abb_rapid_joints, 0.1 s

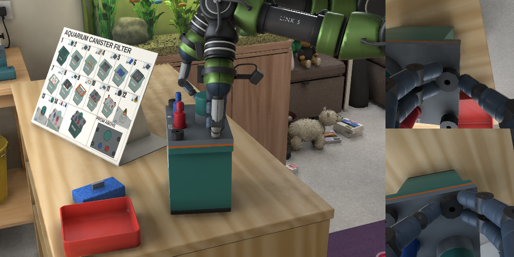R joints -12 19 85 -4 -70 -167, 640 -103 212, -12 6 -99, -99 -1 12, 19, tips 0 -18 145, 12 17 146, -12 19 147. L joints -20 25 75 -34 -106 -78, 624 75 209, 5 -12 -99, 4 99 -12, 17, tips 0 17 143, 12 -16 145, -12 -17 146. Torso joints 845. Base. Camera 666 1128 672, 0 -92 -40, -100 0 -2
T_ROB_R: MoveAbsJ [-12.1,19.2,84.8,-4.1,-69.9,-166.7], vmax, fine, tool0;
T_ROB_R: g_MoveTo 18.7;
T_ROB_R: Set_thumb [0.0,-17.9,144.5];
T_ROB_R: Set_index [11.5,16.8,145.9];
T_ROB_R: Set_middle [-11.5,19.1,146.6];
T_ROB_L: MoveAbsJ [-20.5,25.2,75.4,-33.7,-105.6,-78.0], vmax, fine, tool0;
T_ROB_L: g_MoveTo 16.8;
T_ROB_L: Set_thumb [0.0,17.1,143.4];
T_ROB_L: Set_index [11.5,-16.3,145.3];
T_ROB_L: Set_middle [-11.5,-17.2,145.6];
Set_torso [844.8];
Set_base [0.0,0.0,0.0];

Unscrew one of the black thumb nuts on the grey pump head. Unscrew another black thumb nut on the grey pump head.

T_ROB_R: MoveAbsJ [-13.6,19.2,84.9,-14.4,-72.9,-147.8], vmax, fine, tool0;
T_ROB_R: g_MoveTo 24.5;
T_ROB_R: Set_thumb [0.0,-22.3,144.5];
T_ROB_R: Set_index [11.5,21.3,145.8];
T_ROB_R: Set_middle [-11.5,23.0,146.6];
T_ROB_L: MoveAbsJ [-20.3,23.3,78.3,-33.6,-97.0,-93.1], vmax, fine, tool0;
T_ROB_L: g_MoveTo 22.1;
T_ROB_L: Set_thumb [0.0,19.6,143.4];
T_ROB_L: Set_index [11.5,-20.3,145.3];
T_ROB_L: Set_middle [-11.5,-21.3,145.5];
Set_base [0.1,0.0,0.0];
